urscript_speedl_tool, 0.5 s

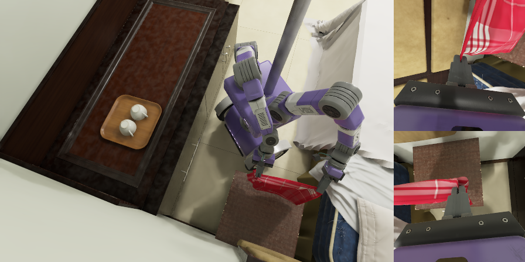R 204 1152 227, -15 81 -56, -97 0 26, 2. L 450 1084 140, -37 61 -70, 24 79 56, 2. Camera 1478, -8 93 37, 100 8 0

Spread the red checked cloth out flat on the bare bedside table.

speedl(in_tool([0.000, 0.000, 0.000, 0.00, 0.00, 0.00]), a=5) # right
rq_move(250) # right
speedl(in_tool([0.000, 0.000, 0.000, 0.00, 0.00, 0.00]), a=5) # left
rq_move(255) # left
